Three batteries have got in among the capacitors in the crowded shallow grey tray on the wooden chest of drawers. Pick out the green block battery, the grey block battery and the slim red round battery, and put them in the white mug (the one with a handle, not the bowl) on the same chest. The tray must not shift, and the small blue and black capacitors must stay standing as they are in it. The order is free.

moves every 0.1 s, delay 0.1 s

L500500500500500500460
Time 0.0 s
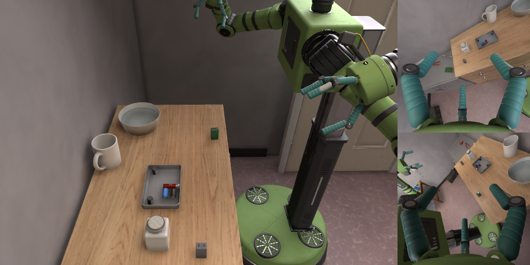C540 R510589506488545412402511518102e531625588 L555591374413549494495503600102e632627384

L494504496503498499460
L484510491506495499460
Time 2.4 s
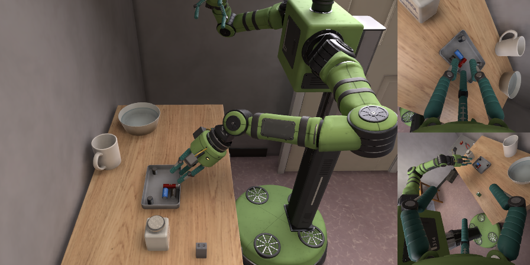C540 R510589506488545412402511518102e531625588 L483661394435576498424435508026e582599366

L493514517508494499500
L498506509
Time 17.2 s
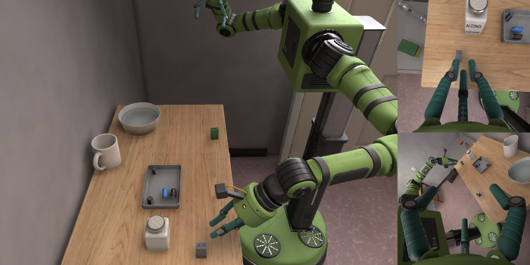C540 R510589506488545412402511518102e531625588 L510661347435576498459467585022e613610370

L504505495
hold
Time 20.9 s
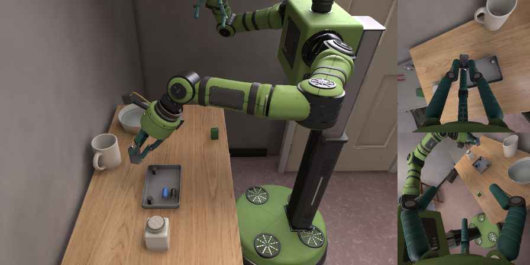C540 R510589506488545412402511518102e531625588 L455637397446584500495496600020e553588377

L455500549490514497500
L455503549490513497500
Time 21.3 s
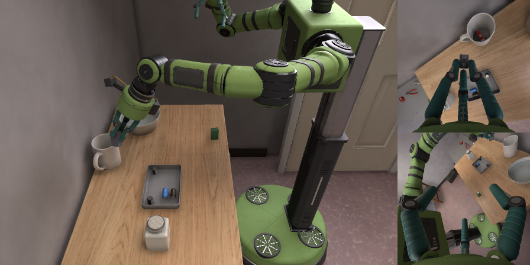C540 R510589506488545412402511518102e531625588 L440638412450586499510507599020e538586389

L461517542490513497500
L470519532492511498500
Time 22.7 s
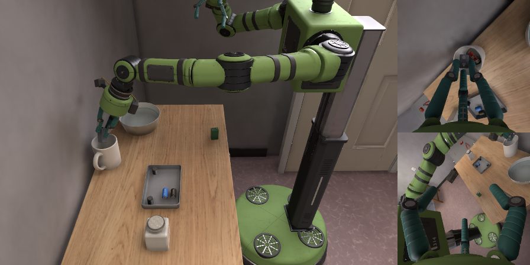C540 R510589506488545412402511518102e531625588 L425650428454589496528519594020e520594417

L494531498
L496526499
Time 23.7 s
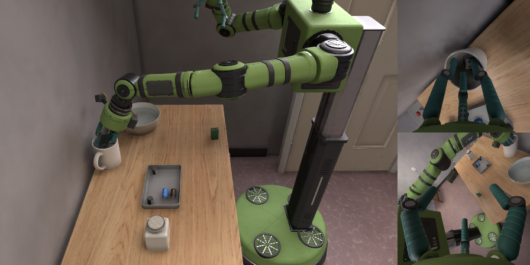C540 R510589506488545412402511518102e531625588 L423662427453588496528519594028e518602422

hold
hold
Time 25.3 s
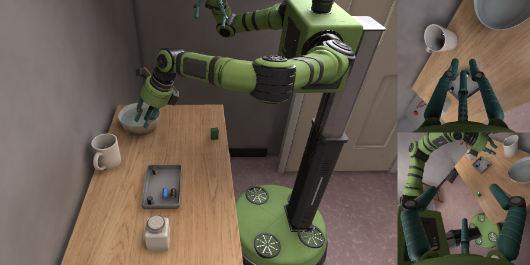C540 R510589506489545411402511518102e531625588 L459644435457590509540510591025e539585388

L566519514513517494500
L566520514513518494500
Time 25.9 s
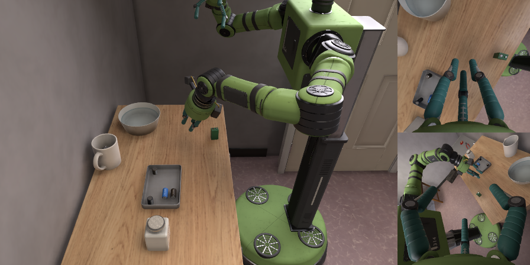C540 R510589506489545412402511518102e531625588 L497655443475587544568484571025e564596371

L549520510510514495500
L536516508508511496500
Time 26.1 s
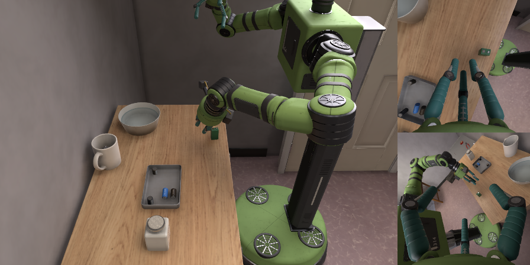C540 R510589506489545412402511518102e531625588 L505658444481584550573478565025e567597370

L520510505505507497500
L509505502
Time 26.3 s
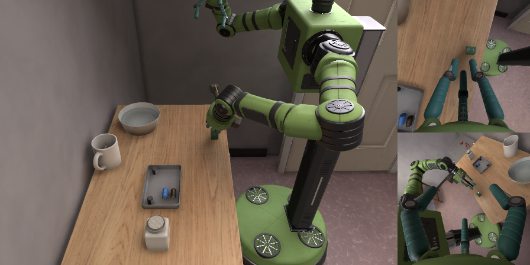C540 R510589506488545412402511518102e531625588 L513662446488582557577472557025e571599369

hold
L500500500500500500500
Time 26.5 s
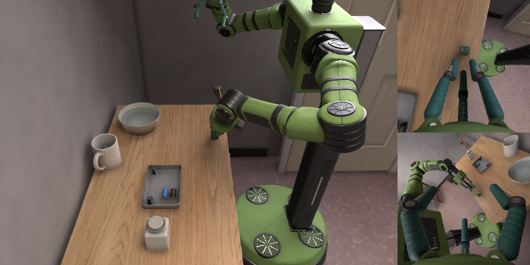C540 R510589506488545412402511518102e531625588 L514662447490581558578471555025e571600369

L500500500
hold
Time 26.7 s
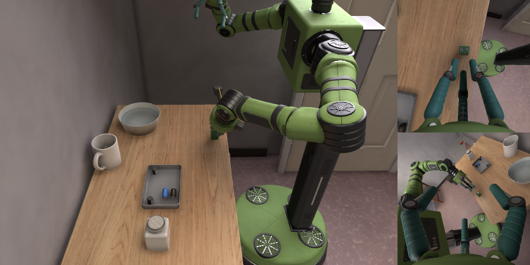C540 R510589506488545412402511518102e531625588 L514662447490581558578471555025e571600369

L500500500500500500520
hold
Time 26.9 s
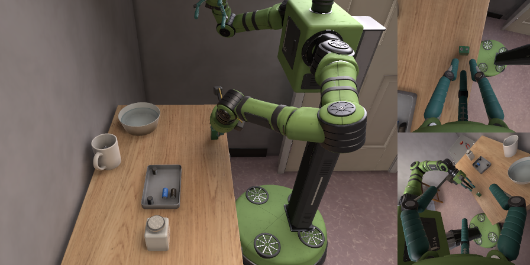C540 R510589506488545412402511518102e531625588 L515663447490581558578471555026e571600369

hold
hold
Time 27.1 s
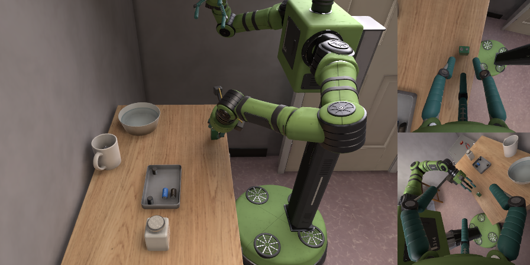C540 R510589506488545412402511518102e531625588 L514663447490581558578471555045e571600369

hold
L500506505
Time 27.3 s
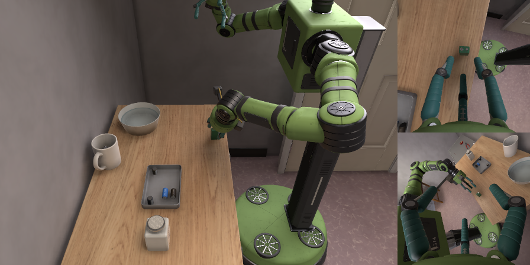C540 R510589506488545412402511518102e531625588 L514662447490581558578471555045e571600369

L499514510
L498522515e480501506
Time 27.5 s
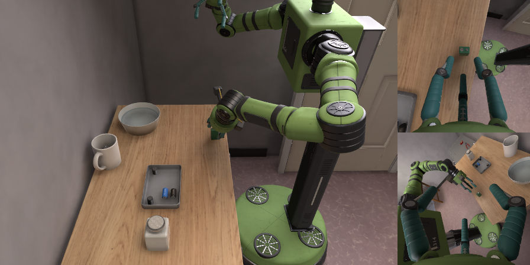C540 R510589506488545412402511518102e531625588 L515664447490581558578471555045e571600369

L497524517
L497522516
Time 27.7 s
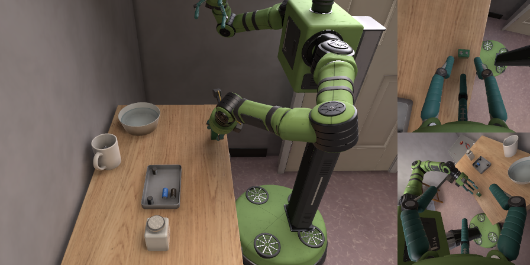C540 R510589506488545412402511518102e531625588 L514669451490581558578471555045e566600370

L498518513
L499512508
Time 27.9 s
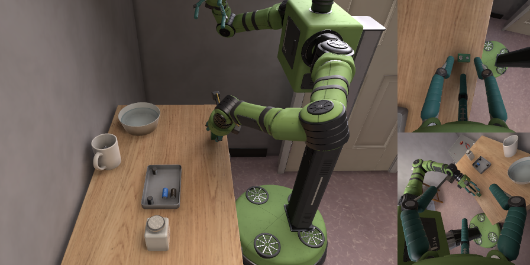C540 R510589506488545412402511518102e531625588 L513672454490581558578471555045e562601372

hold
hold
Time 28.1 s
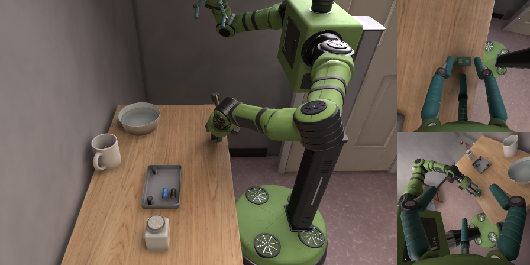C540 R510589506488545412402511518102e531625588 L513674455490581558578470555045e561601372

hold
L500500500500500500479
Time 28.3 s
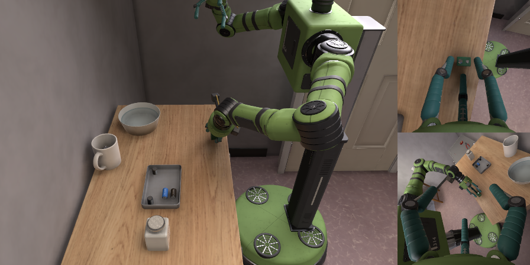C540 R510589506488545412402511518102e531625588 L513674455490581558578471555045e561601372

hold
hold
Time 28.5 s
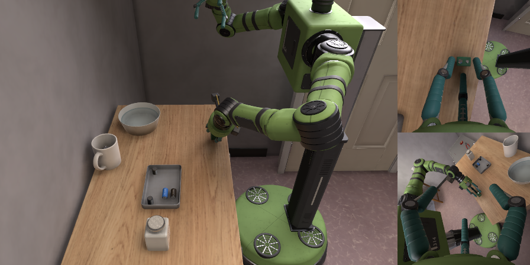C540 R510589506488545412402511518102e531625588 L513674455490581558578471555031e561601372

hold
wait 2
L495490498500500500490
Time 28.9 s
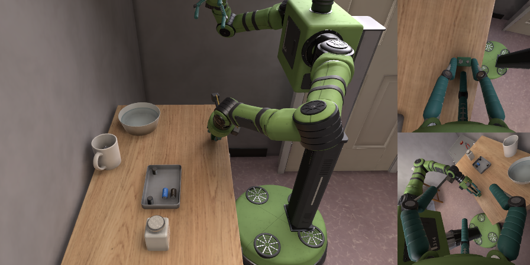C540 R510589506488545412402511518102e531625588 L513674455490581558578471555031e561601372

L488479496
L472471492
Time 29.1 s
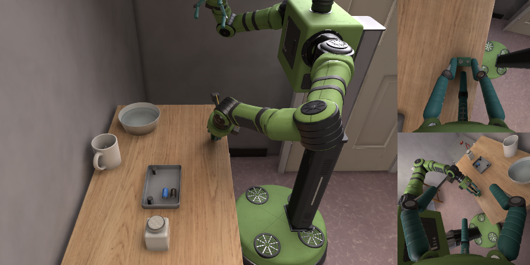C540 R510589506488545412402511518102e531625588 L513672454490581558578471555031e561601372

L460472488
L449474486498498501500
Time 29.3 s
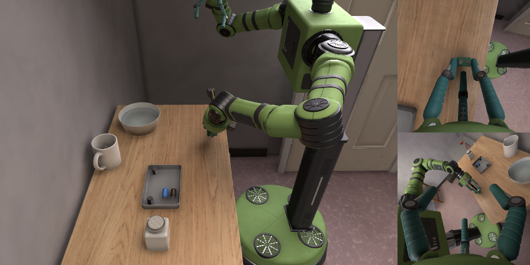C540 R511589506488545412402511518102e531625588 L505666452490581558578471555031e560599373

L444476484496497502500e476488513
L442479483493494504500e476486514
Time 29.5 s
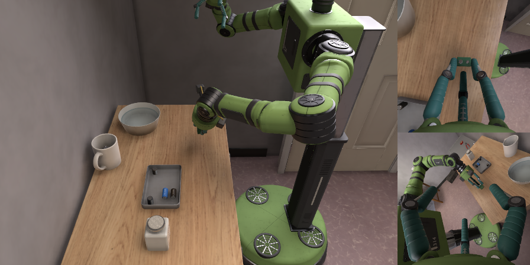C540 R510589506488545412402511518102e531625588 L496661449488582556577472557031e555597375

L442480483491492505500e475485516
L443482482489490506500e475485518
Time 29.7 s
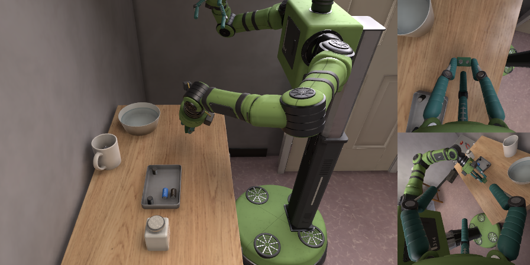C540 R510590506488545412402511518102e531625588 L485658446484584551575477561031e551595378

L442481482488489506500
L441483481487489507500
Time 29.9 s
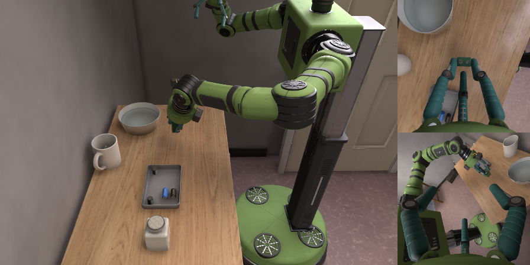C540 R510589506488545412402511518102e531625588 L475654443478587544572484568031e546592381

L440484481486488507500
L440485481486488507500
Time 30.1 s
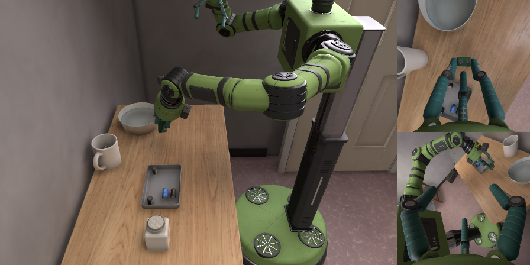C540 R510589506488545412402511518102e531625588 L464651439472589535568493573031e541590386

L440485481486488507500
L441486480486488507500
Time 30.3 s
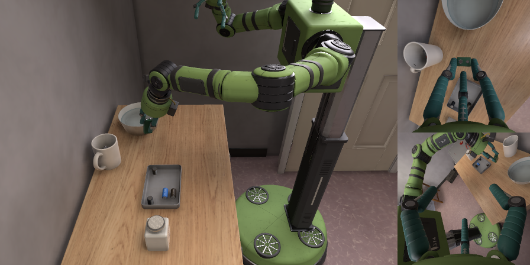C540 R510589506488545412402511518102e531625588 L453649436466591525562501578031e535588392

L441487480486489508500
L442491481486489507500
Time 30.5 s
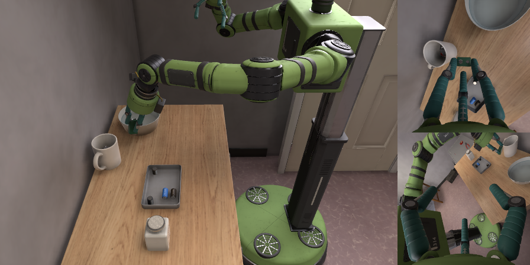C540 R510589506488545412402511518102e531625588 L445647433463591518558508581031e533587395

L445495482487489507500
L457499486489491506500
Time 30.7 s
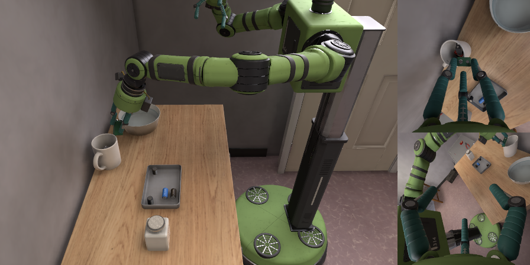C540 R510589506488545412402511518102e531625588 L433645429457590505550519584031e524588408

L469502489492493505500
L484503494
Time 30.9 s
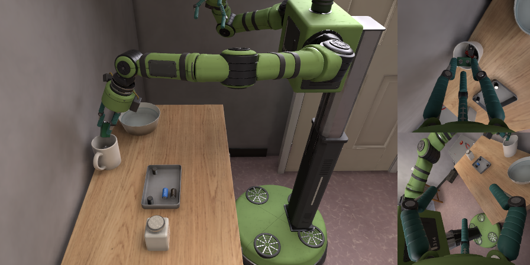C540 R510590506488545412402511518102e531625588 L426645427455589498546525585031e521590415

L493502497
L499501499499500501500
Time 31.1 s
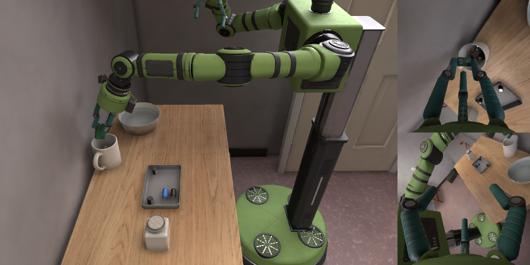C540 R510589506488545412402511518102e531625588 L424645426454589496544527586031e520591418

hold
hold
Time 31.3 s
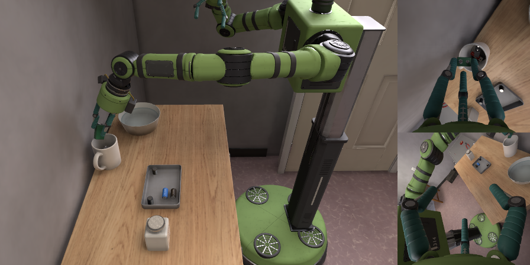C540 R510589506488545412402511518102e531625588 L425645426453588496544527585031e520591418

L499507500
L499515501
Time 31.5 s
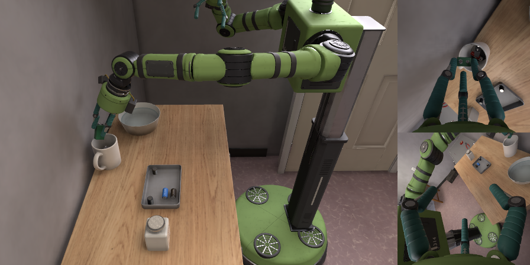C540 R510589506488545412402511518102e531625588 L424645426453588496544527585031e520591417

L499522501
L498522501
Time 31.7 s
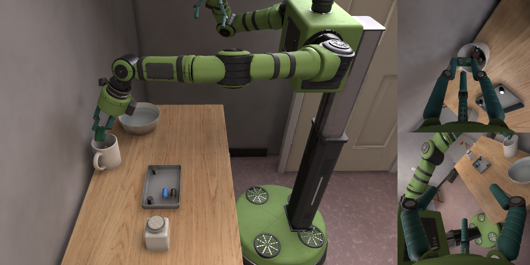C540 R510589506488545412402511518102e531625588 L424649427453588496544527585031e520593418

L498520500
L498516500
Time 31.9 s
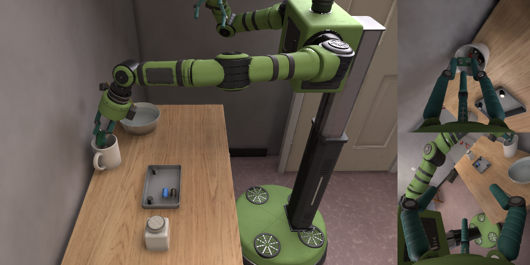C540 R510589506488545412402511518102e531625588 L424652427453588496544527585031e520594418

L499510500
hold
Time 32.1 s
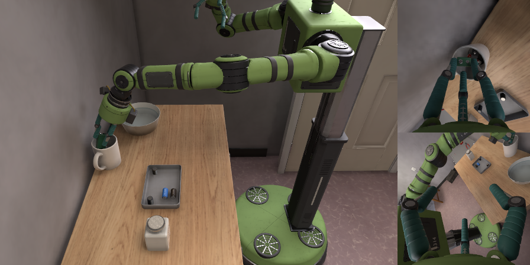C540 R510589506488545412402511518102e531625588 L424655427453588496544527585031e519596419

hold
hold
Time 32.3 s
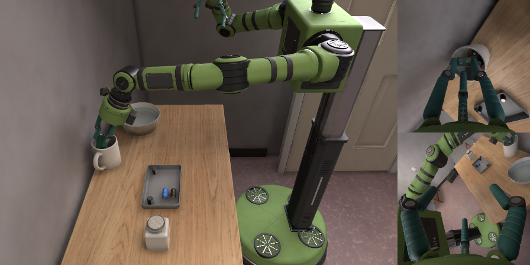C540 R510589506488545412402511518102e531625588 L424656427453588496544527585031e519597420

L500501501
L500503501
L500505501
L500506500
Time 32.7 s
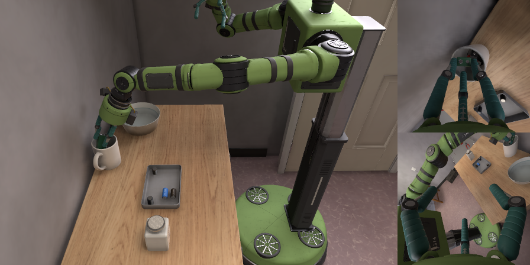C540 R510589506488545412402511518102e531625588 L423656427453588496544527585031e519597420

L500506499
L500506499
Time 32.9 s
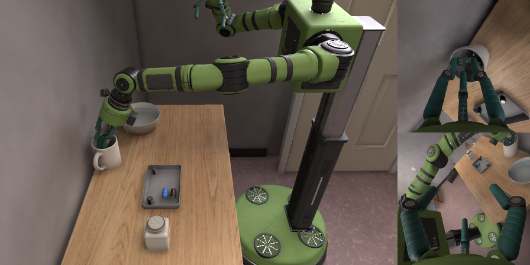C540 R510589506488545412402511518102e531625588 L423658427453588496544527585031e519598420

L500505499
hold
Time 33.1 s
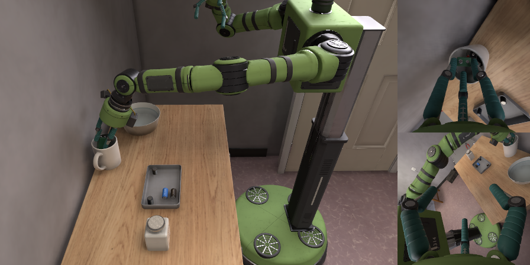C540 R510589506488545412402511518102e531625588 L423659427453588496544527585031e519598420

hold
hold
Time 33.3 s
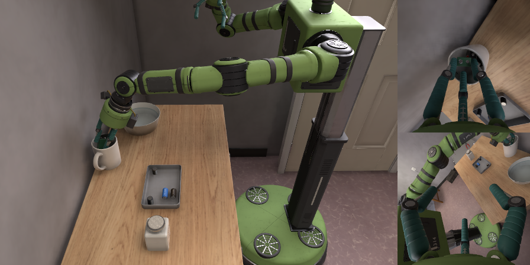C540 R510589506488545412402511518102e531625588 L423659427453588496544527585031e519599420

L500500501500500500514
L500500500500500500505
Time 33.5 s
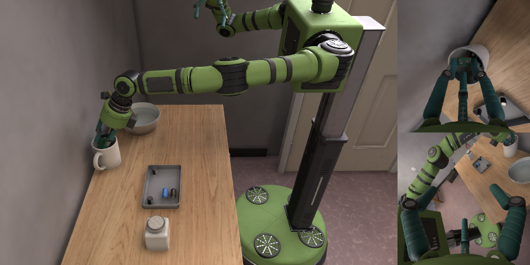C540 R510589506488545412402511518102e531625588 L423659427453588496544527585031e519599420

hold
hold
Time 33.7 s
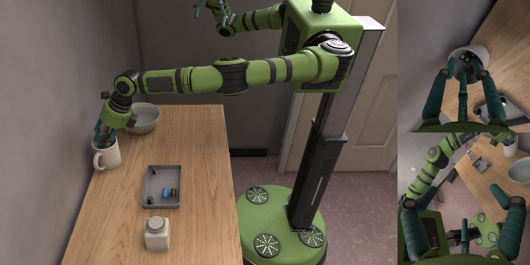C540 R510589506488545412402511518102e531625588 L423659427453588496544527585036e519599420

hold
hold
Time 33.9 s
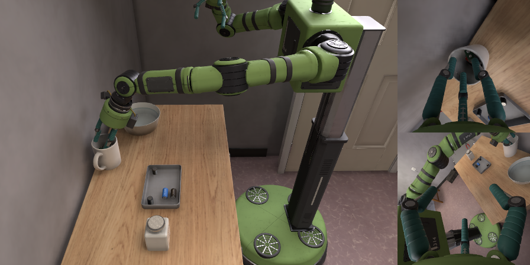C540 R510589506488545412402511518102e531625588 L423659427453588496544527585036e519599420

L503489500
L505476500
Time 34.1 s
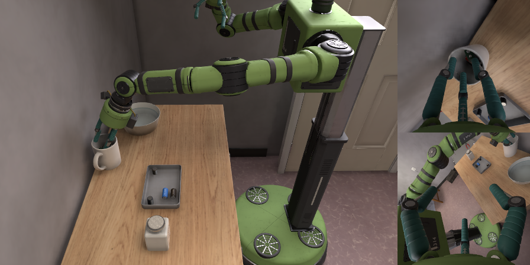C540 R510589506488545412402511518102e531625588 L424659427453588496544527585036e519598420

L510459500500500502500e509467478
L516451501500500503500
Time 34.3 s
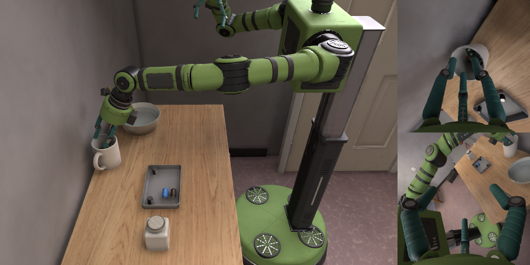C540 R510589506488545412402511518102e531625588 L425652427453588496544528585036e520593416

L524450502500500504500
L530455502500500504500
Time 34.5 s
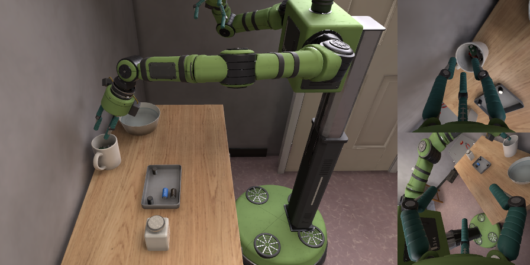C540 R510589506489545412402511518102e531625588 L429643427450587496543529585036e524586410

L527466502500500503500
L521476501500500502500
